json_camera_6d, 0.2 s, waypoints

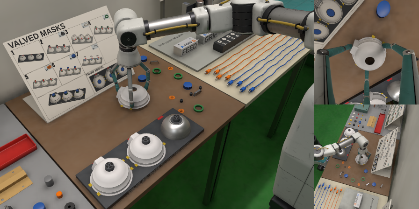R -98 -40 1078, 0 74 67, 90 29 -32, 108, tips 0 -58 199, 53 31 199, -53 31 199. Base. Camera 719, 0 -74 -67
{"arm": {"position": [-0.098, -0.040, 1.078], "rotation": [0.433, -0.601, 0.672, 0.902, 0.292, -0.320], "gripper": 0.108, "thumb": [0.000, -0.058, 0.199], "index": [0.053, 0.031, 0.199], "middle": [-0.053, 0.031, 0.199]}, "base": [0.000, 0.000, 0.000]}

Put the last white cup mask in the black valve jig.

{"arm": {"position": [-0.079, -0.047, 1.042], "rotation": [0.464, -0.590, 0.661, 0.886, 0.312, -0.343], "gripper": 0.093, "thumb": [0.000, -0.043, 0.198], "index": [0.034, 0.019, 0.198], "middle": [-0.033, 0.019, 0.198]}, "base": [0.000, 0.000, 0.000]}
